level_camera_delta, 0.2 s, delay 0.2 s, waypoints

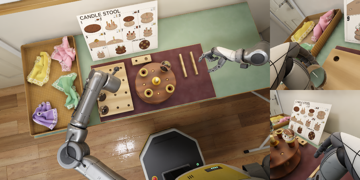R 367 885 289, -46 82 -35, -61 0 79, 35, tips 13 16 134, 17 86 136, 7 47 80, -11 43 71. L -207 1009 223, 0 100 0, 95 0 -30, 51, tips 13 -15 134, 26 -82 135, 7 -83 135, -11 -45 61. Base. Camera 1087, 0 98 18, 100 0 0

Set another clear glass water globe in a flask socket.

R500500500501500499500t500500500i500500500m500500500r500500500 L500483500500500500486t501485498i499507499m500509498r500498500 B499500500
